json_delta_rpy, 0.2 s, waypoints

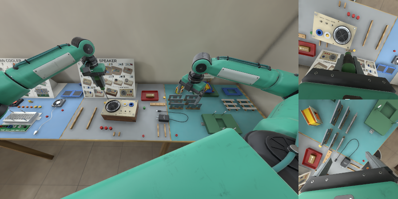R 424 -373 185, 0 0 -100, -94 -34 0, 110. L 660 86 224, -3 0 -100, 28 96 -1, 29. Base. Head -20 49. Camera 128 -29 612, 62 -23 -75, -34 -94 0

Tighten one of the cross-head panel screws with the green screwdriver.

{"right": {"position": {"x": 0.2, "y": 0.0, "z": -0.1}}, "left": {"position": {"x": -0.5, "y": -0.5, "z": 7.9}, "rotation": {"roll": 1.0, "pitch": -0.3, "yaw": 3.0}, "grip": 0.00}, "head": {"pan": -0.1, "tilt": 0.0}}
